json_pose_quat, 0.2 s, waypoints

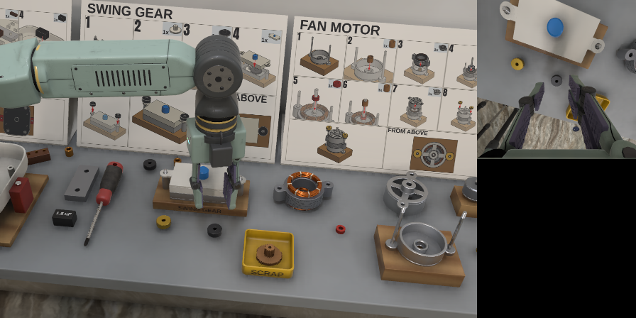R 586 -415 86, 1 0 -100, 15 -99 0, 40. Camera -65 -363 686, 78 -11 -62, -10 -99 5
{"arm": {"position": [0.586, -0.415, 0.086], "rotation": [0.001, -0.997, -0.074, -0.003], "gripper": 0.040}}

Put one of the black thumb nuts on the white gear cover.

{"arm": {"position": [0.576, -0.417, 0.053], "rotation": [0.000, -0.989, -0.148, 0.000]}}
